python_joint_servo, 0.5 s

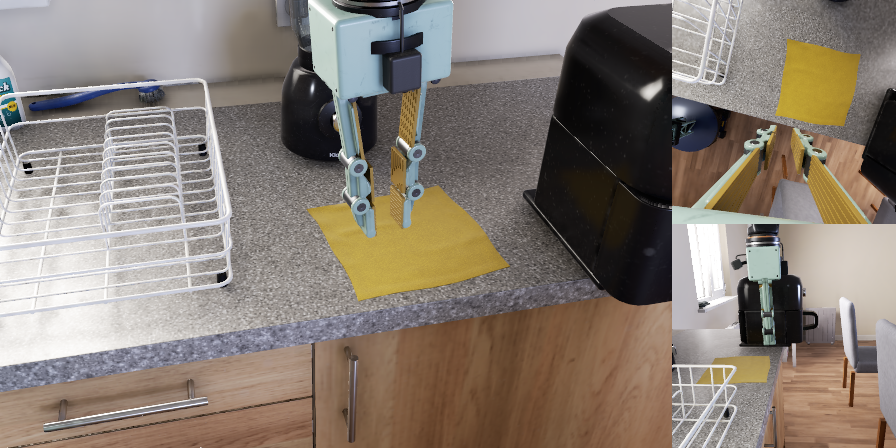R joints -30 33 104 -3 40 114, 700 369 1058, 7 -1 -100, 99 14 6, 30. Torso joints 165. Camera 495 -264 1504, 19 80 -58, 97 -22 1
arm.servo_j([-0.520, 0.582, 1.814, -0.058, 0.691, 1.995])
arm.gripper.move(0.030)
torso.move(0.165)

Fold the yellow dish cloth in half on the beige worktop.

arm.servo_j([-0.524, 0.588, 1.823, -0.044, 0.666, 2.024])
